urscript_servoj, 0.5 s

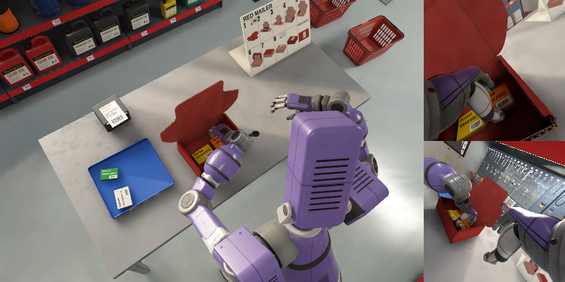R joints 15 48 33 127 84 -79 -18, 401 -303 211, 28 20 -94, 76 56 34, 58, tips 15 11 125, 21 83 125, 4 83 125, -13 84 122. L joints 70 3 -69 91 11 -92 71, 500 -101 40, 4 -1 -100, -100 -2 -4, 53, tips 15 -12 124, 21 -79 125, 3 -80 126, -12 -80 122. Torso joints 481. Base. Camera 89 331 1235, 32 -29 -90, -58 -81 6
servoj([0.2684, 0.8339, 0.5769, 2.2240, 1.4651, -1.3747, -0.3069]) # right
rq_move(102) # right
set_thumb([0.015, 0.011, 0.125]) # right
set_index([0.021, 0.083, 0.125]) # right
set_middle([0.004, 0.083, 0.125]) # right
set_ring([-0.013, 0.084, 0.122]) # right
servoj([1.2155, 0.0504, -1.2116, 1.5843, 0.1964, -1.6124, 1.2309]) # left
rq_move(115) # left
set_thumb([0.015, -0.012, 0.124]) # left
set_index([0.021, -0.079, 0.125]) # left
set_middle([0.003, -0.080, 0.126]) # left
set_ring([-0.012, -0.080, 0.122]) # left
set_torso([0.481])
set_base([0.000, 0.000, 0.0000])

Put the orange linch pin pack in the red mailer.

set_thumb([0.015, 0.011, 0.124]) # right
set_index([0.020, 0.083, 0.125]) # right
set_middle([0.003, 0.084, 0.126]) # right
servoj([1.1953, 0.0538, -1.2224, 1.5666, 0.1786, -1.5825, 1.2375]) # left
rq_move(155) # left
set_thumb([0.016, -0.035, 0.120]) # left
set_index([0.021, -0.066, 0.123]) # left
set_middle([0.003, -0.073, 0.124]) # left
set_ring([-0.012, -0.077, 0.122]) # left
